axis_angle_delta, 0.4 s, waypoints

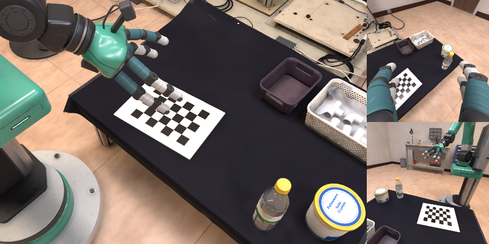R 375 321 424, 49 60 -63, 79 -62 3, 126, tips 18 -74 147, 18 73 147, -18 73 147, -18 -73 147. Camera 691 17 868, -39 44 -81, 75 66 0

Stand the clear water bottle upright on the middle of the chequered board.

position: 9.1 1.3 -7.7; rotation: 0.21 -0.14 -0.97 8.1; gripper: 11.7; thumb: 0.0 0.8 0.0; index: 0.0 -0.8 0.0; middle: 0.0 -0.8 0.0; ring: 0.0 0.8 0.0
